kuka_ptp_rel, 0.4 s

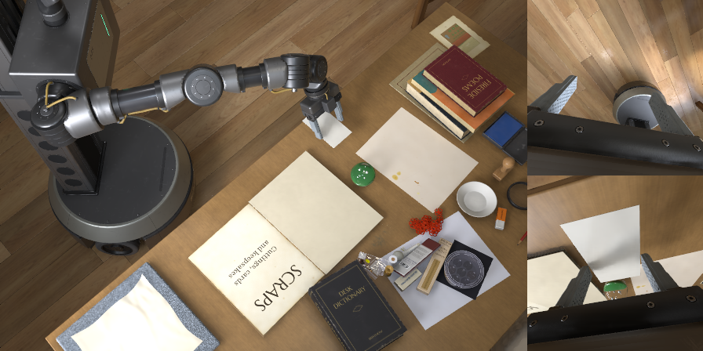R joints 97 -18 134 18 51 56 -69, 769 -135 815, 30 -30 -90, 70 71 0, 76. L joints 124 38 -122 84 -84 27 129, 564 386 902, 0 0 -100, 0 -100 0, 110. Torso joints 540. Camera 650 -1066 2364, -4 44 -90, 100 3 -3

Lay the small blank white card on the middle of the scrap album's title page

R: PTP_REL {A1 1.83, A2 -1.91, A3 -3.85, A4 6.66, A5 1.74, A6 -4.56, A7 2.58}
R: GRIP(73.2)
L: PTP_REL {A1 -0.09, A2 0.01, A3 0.02, A4 0.08, A5 0.08, A6 -0.08, A7 0.10}
SET_torso({t1 0.9})
